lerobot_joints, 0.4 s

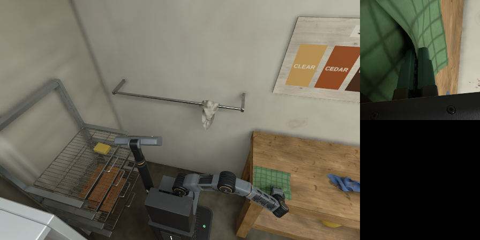R joints 93 51 69 67 80 -29, 204 -575 930, 91 0 -42, 42 0 91, 2. Torso joints 416. Camera -519 -208 2147, 69 23 -69, 27 -96 -5
{"j1.pos": 92.6, "j2.pos": 51.4, "j3.pos": 68.7, "j4.pos": 66.7, "j5.pos": 80.0, "j6.pos": -28.8, "grip.pos": 2, "t1.pos": 415.5}

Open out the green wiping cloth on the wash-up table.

{"j1.pos": 95.3, "j2.pos": 53.5, "j3.pos": 68.1, "j4.pos": 69.2, "j5.pos": 83.6, "j6.pos": -31.7, "grip.pos": 0, "t1.pos": 415.5}
